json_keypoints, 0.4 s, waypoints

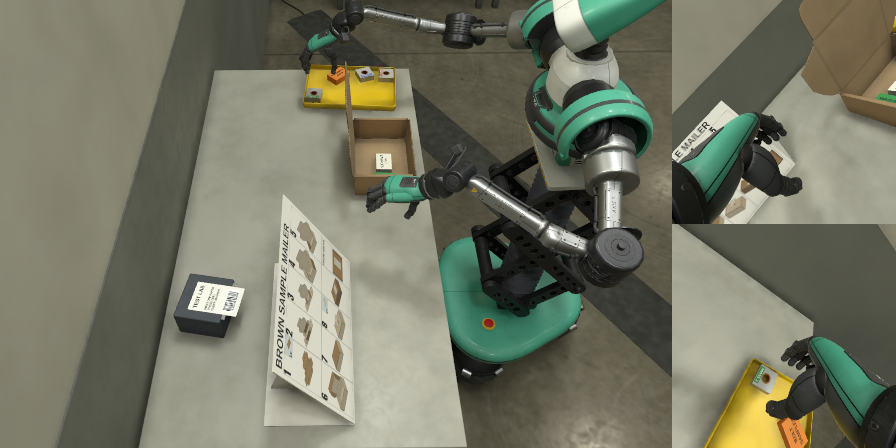R 672 -357 122, -2 1 -100, 99 -11 -2, 66, tips 15 6 125, 21 87 126, 4 87 126, -13 87 122, -27 88 110. L 489 262 175, 18 -7 -98, -92 34 -19, 69, tips 14 -5 124, 21 -89 125, 4 -89 125, -12 -90 122, -28 -91 108. Base. Camera 618 1160 1208, 0 -63 -77, -100 0 0
{"right": {"points": [673.8, -358.2, 241.8, 629.0, -352.1, 122.6, 714.4, -361.8, 121.1], "thumb": [14.6, 6.1, 124.5], "index": [20.7, 86.8, 125.7], "middle": [3.6, 87.0, 125.7], "ring": [-12.9, 87.3, 121.5], "little": [-27.4, 88.1, 109.6]}, "left": {"points": [467.2, 269.6, 292.8, 447.7, 277.1, 166.5, 529.9, 246.4, 183.6], "thumb": [14.5, -4.9, 124.4], "index": [21.3, -89.2, 125.1], "middle": [3.9, -89.4, 125.0], "ring": [-12.5, -90.1, 121.8], "little": [-27.6, -91.5, 108.4]}, "base": [0.0, 0.0, 0.000]}

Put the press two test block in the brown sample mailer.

{"right": {"points": [692.5, -362.5, 182.0, 650.2, -356.8, 61.9, 735.2, -367.6, 62.1], "thumb": [14.6, 7.4, 124.5], "index": [20.6, 86.9, 125.7], "middle": [3.6, 85.6, 125.7], "ring": [-12.9, 85.9, 121.5], "little": [-27.5, 89.1, 109.4]}, "left": {"points": [467.1, 269.6, 292.8, 447.4, 277.1, 166.4, 529.8, 246.3, 183.5], "thumb": [14.6, -4.6, 124.3], "index": [21.5, -89.2, 124.9], "middle": [3.9, -89.7, 124.9], "ring": [-12.5, -90.0, 121.8], "little": [-27.6, -91.5, 108.6]}, "base": [0.0, 0.1, 0.000]}
